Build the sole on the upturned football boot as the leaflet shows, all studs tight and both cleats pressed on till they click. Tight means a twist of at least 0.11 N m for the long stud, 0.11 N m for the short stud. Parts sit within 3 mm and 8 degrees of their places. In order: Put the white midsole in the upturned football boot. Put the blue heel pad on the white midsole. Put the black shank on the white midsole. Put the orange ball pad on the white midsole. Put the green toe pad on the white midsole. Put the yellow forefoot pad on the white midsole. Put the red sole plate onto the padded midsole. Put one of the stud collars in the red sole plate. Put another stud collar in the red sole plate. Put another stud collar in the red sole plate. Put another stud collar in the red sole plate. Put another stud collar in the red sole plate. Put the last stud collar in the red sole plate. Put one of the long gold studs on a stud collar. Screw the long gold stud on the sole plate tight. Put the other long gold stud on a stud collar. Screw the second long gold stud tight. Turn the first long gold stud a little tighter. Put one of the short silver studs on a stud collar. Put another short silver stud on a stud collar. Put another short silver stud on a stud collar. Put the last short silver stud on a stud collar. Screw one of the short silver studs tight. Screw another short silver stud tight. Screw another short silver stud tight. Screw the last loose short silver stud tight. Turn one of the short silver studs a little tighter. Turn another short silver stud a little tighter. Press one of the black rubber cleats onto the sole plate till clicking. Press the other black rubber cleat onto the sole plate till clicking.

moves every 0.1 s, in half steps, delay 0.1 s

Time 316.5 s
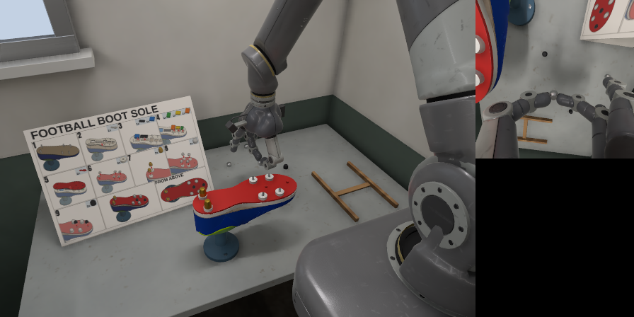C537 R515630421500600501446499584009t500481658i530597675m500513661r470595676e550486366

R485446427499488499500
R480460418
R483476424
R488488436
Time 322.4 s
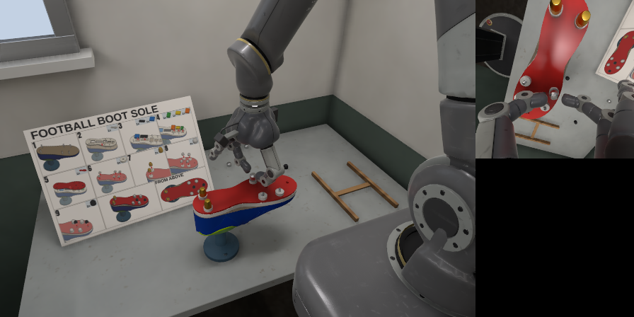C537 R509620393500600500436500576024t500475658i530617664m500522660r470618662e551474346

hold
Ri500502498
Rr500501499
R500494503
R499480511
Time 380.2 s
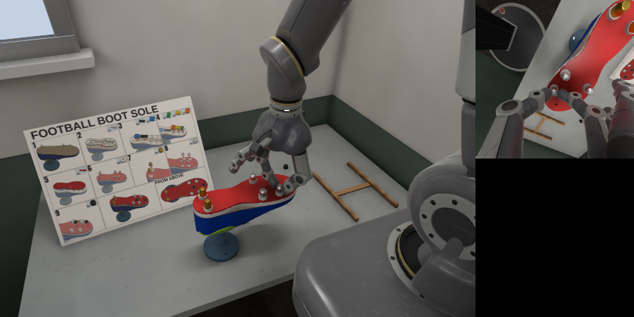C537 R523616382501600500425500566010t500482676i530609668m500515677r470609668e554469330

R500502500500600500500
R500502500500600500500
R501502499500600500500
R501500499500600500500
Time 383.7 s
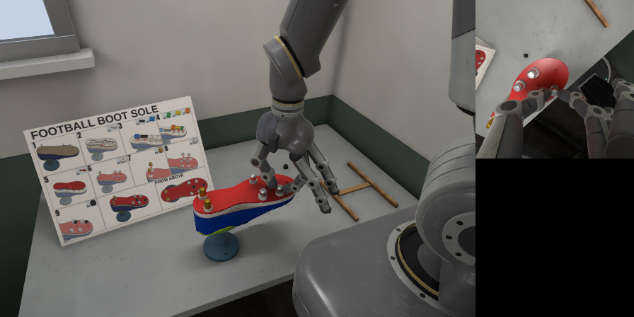C537 R524617382499600499592500460014t500480676i530610668m500517678r470609668e547469327

R500500500500400500500
R500500500500400500500
R500500500500400500500
R500500500500400500500
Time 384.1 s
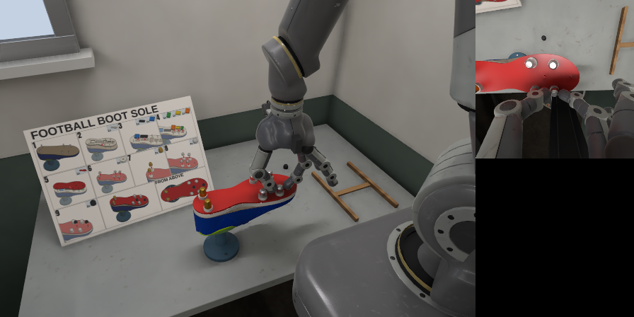C537 R524617382500600499593500536014t500480676i530610668m500517678r470610668e549469328

R500500500500400500500
R499498501500400500500
R499498501500400500500
R499500499500400500500
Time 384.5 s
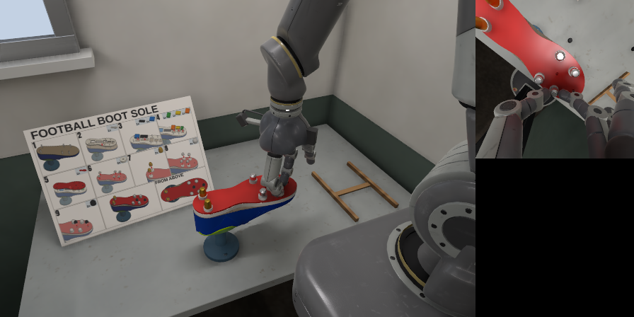C537 R524617382500600500550500586015t500480676i530610668m500517678r470610668e551469329

R499500499500400500500
R500500500500400500500i500503498r500503499
R500500500500400500500
R500500500500400500500i500505497r500504497
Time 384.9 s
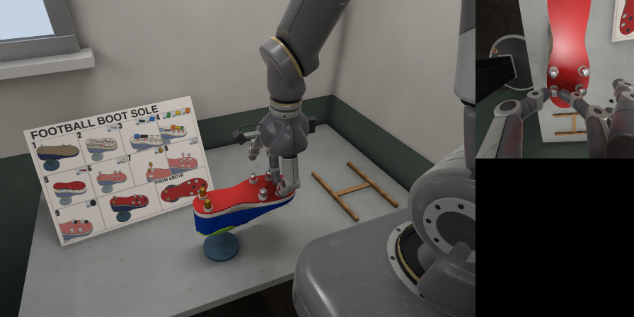C537 R523617382501600500466500594015t500480676i530611667m500517678r470612667e552469330

R500500500499400499500
R500500500499398499500r500502498
R500500500500398500500
R501500499500400500500
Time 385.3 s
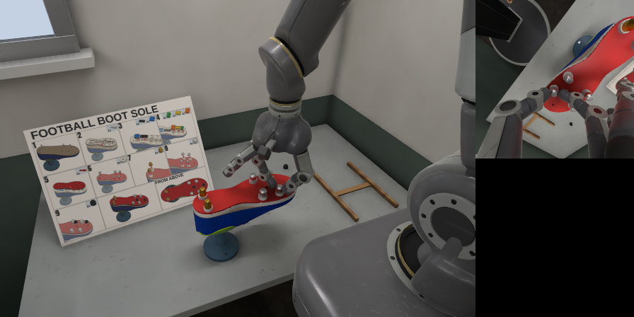C537 R523617382501600500410501543015t500479676i530615665m500517678r470614665e554469331

R501500499500400500500
R500500500500402500500i500501499m500501500r500502499
R500500500500402500500i500502498
R499500499500404500500
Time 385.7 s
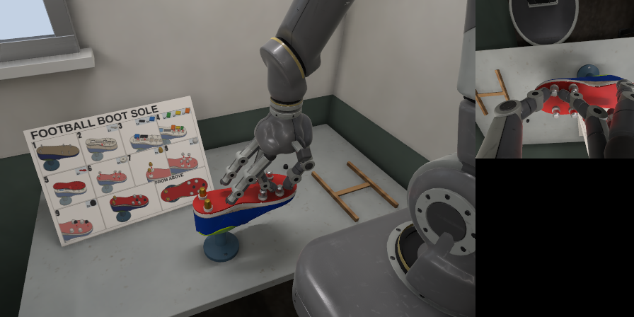C537 R523617382500600501403500478014t500479676i530615665m500517677r470615664e555469331

R499502499500402500500i500501499
R500502500500400500500
R501500501500402500500
R501500501500404500500
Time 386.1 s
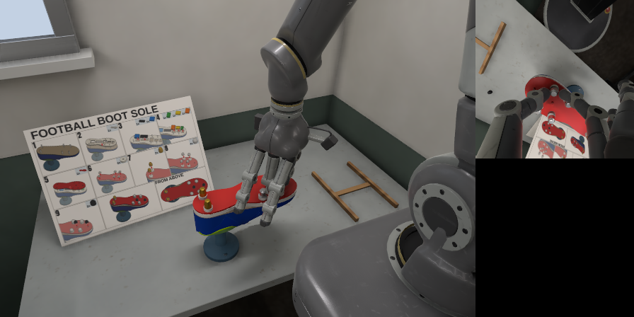C537 R523617381499600501453500412016t500479676i530617663m500518677r470617664e557469332

R500500500500422500500
R500500500500462500500i500503497r500503497
Ri500506496r500506495
R500500500500500500500i500506495r500506495
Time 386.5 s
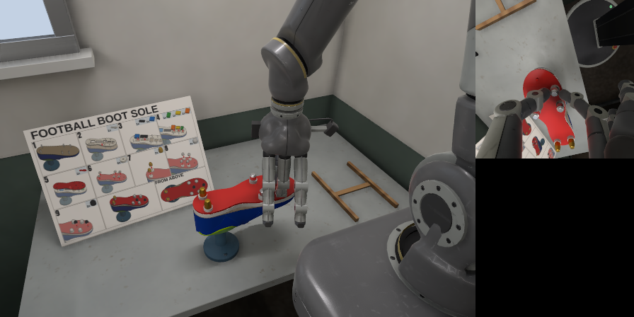C537 R524617382499600500496500400016t500479676i530617663m500518677r470617663e558469333

Ri500505496r500505496
hold
Rt500505500m500496500r500502498
hold
hold
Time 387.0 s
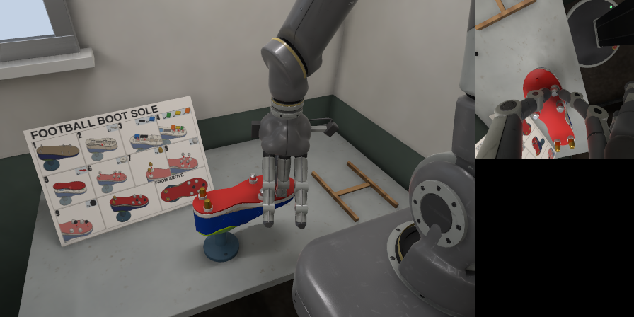C537 R524617382499600500496500400013t500481676i530624657m500517678r470624658e558469333

Rt500502499m500497499r500500501
Rt500505497i500494505m500491496r500494505
Rt500508496i500493506m500486494r500493506
Ri500492506r500490508
R501500499500502500500t500509497i500492506m500487495r500493505
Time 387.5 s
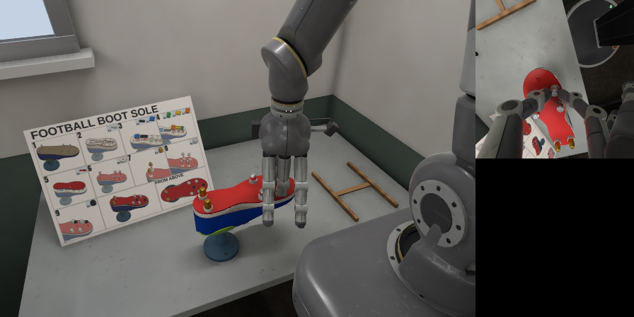C537 R524617382499600500496500400010t500482675i530620661m500516677r470618663e558469333

R501500499500510500500i500492506r500496503
R500500500500524500500i500492505r500498501
R500500500500546500500t500505499i500492505m500494498r500502499
R501500499500572500500t500504499i500493504m500495499r500505496
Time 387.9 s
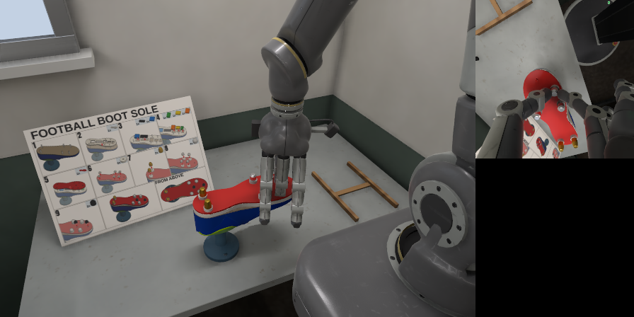C537 R523617382499600501487500401009t500482675i530611668m500515677r470607671e558469332

R500500497500590500500i500498501r500508494
R500502500500596500500i500502499r500508494
R500502500500596500500i500504498r500508494
R500500500500596500500r500508494
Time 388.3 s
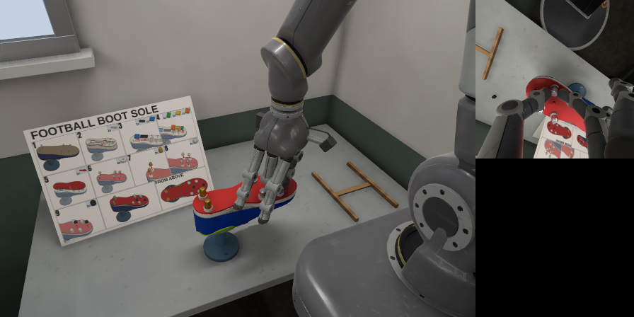C537 R524617382500600501430501428011t500482676i530606670m500515678r470608670e557469332

R500500500499596501500i500502499
R500500500499598501500i500501499m500494498
R500500500500600500500
R499500499500602500500
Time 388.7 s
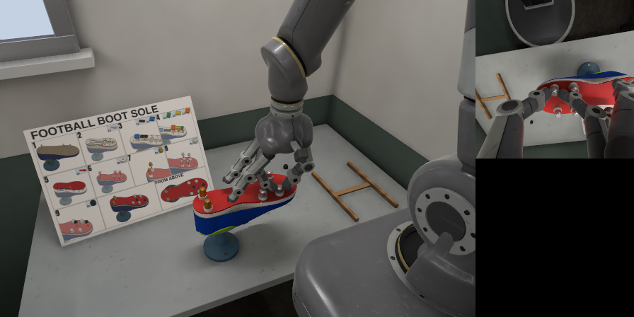C537 R524617382500600501401500485011t500482676i530609669m500515678r470611668e555469331

R500502500500600500500
R500502500500600500500
R500502500500600500500
R500502500500600500500
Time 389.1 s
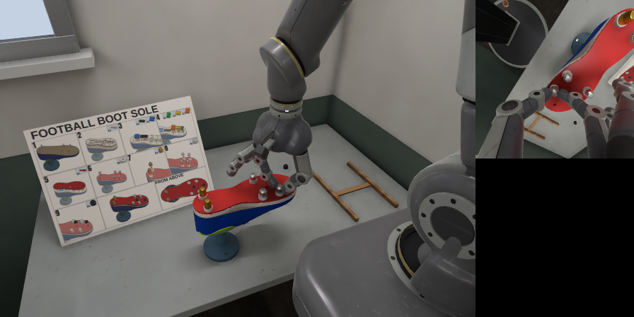C537 R523617382501600501425500566010t500482676i530610668m500515678r470611668e554469330

R500502500500602500500
R500502500500602500500
R500502500500600500500
R501502501500600500500
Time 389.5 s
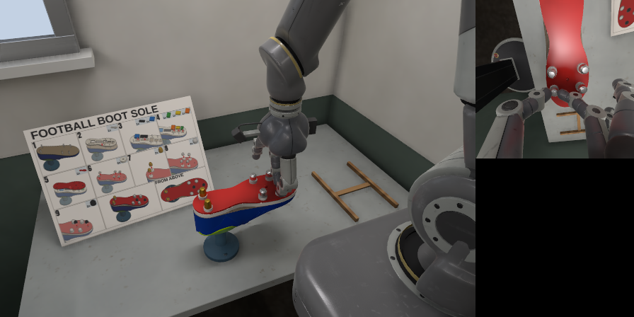C537 R523617382501600500493500600010t500482676i530610668m500515678r470611668e552469330

R501502501501600501500
R500502500501600501500
R501502499500600500500
R501502499500600500500
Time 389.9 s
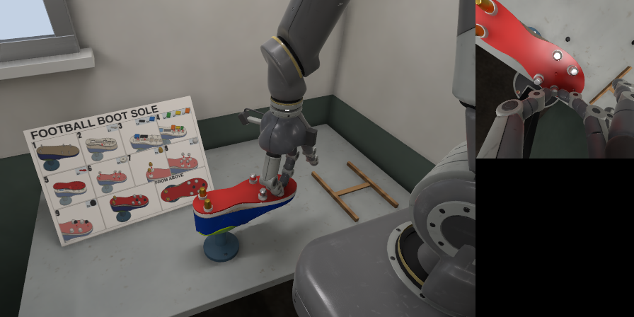C537 R524617382500600500557500582010t500482676i530610668m500515678r470611668e551469329

R501502499500602500500e486500491
R501502499500602500500
R501502499500600500500
R501502499500600500500
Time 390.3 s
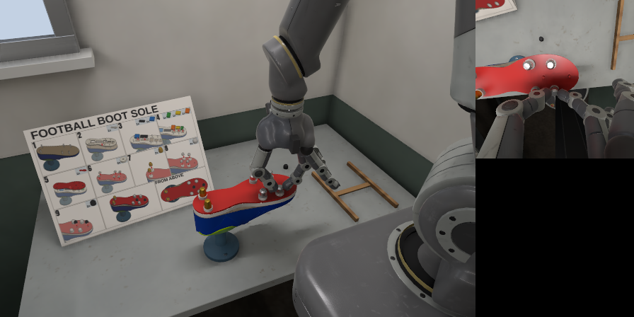C537 R524617382499600499600501509010t500482676i530610668m500515678r470611668e549469328

R501502499500600500500
R501502499499600499500
R501502499499600499500
R500502497501600499500
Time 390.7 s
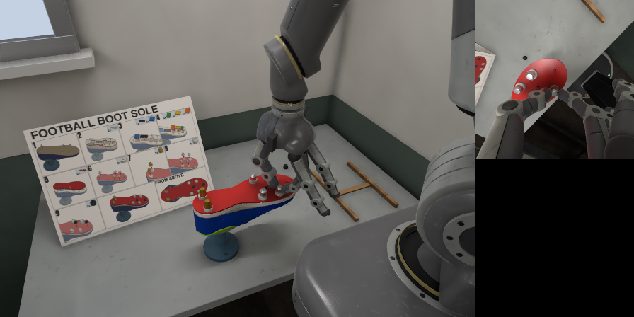C537 R524617382499600499578500437010t500482676i530610668m500515678r470611668e547469326

R501502499501570499500
R501502499500530500500
hold
hold
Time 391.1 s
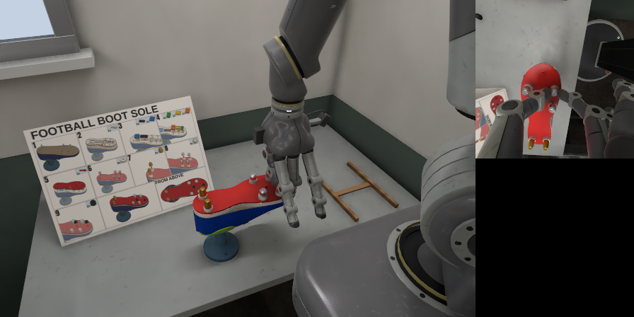C537 R524617381499600500536501407010t500482676i530610668m500515678r470611668e546469325

R501502499500478500500t500503499m500497499r500503497
R500502500500454500500t500501500m500499500r500501499
R500502500500430500500t500499500m500501500r500501500
R500502500500408500500t500498500m500502500
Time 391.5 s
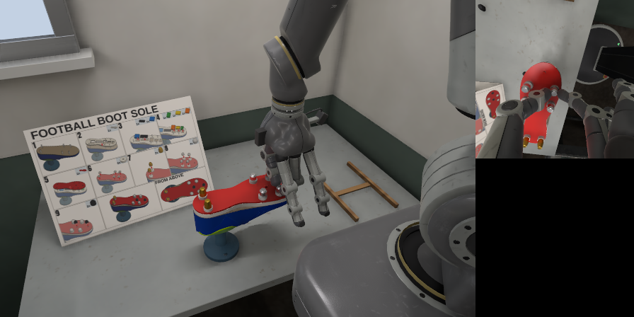C537 R524617381499600500550501413011t500481676i530610668m500515678r470610669e546469325

R501502501500398500500t500498500
R501500501500396500500r500501500
R501500501500398500500m500501500r500501500
R500500500500400500500
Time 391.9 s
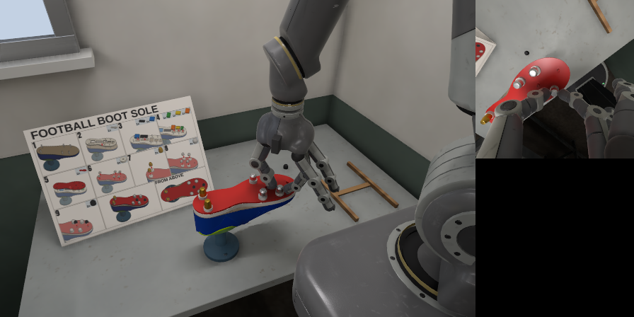C537 R524617382499600500595500469015t500479676i530610668m500517678r470612668e548469327

R499500501500400500500
R499500501500398500500
R499500499500398500500r500499501
R501500499500400500500
